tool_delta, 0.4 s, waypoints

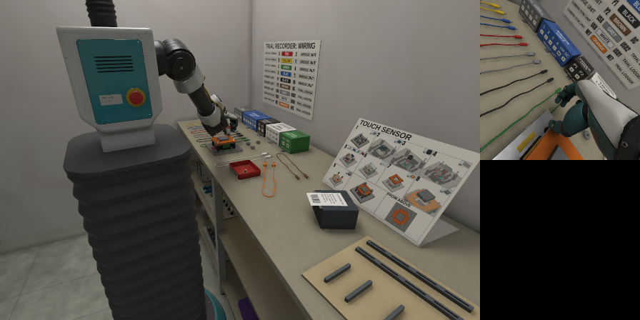R -67 457 1438, 6 100 6, 68 -8 73, 37, tips 17 18 125, 24 70 125, 6 70 125, -10 40 66, -21 39 60. Base. Camera 534, 0 41 91, 100 1 0

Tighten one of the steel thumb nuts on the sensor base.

R469496501500500500492t498508499i500500500m500500500r500500500l500500500 B500500500
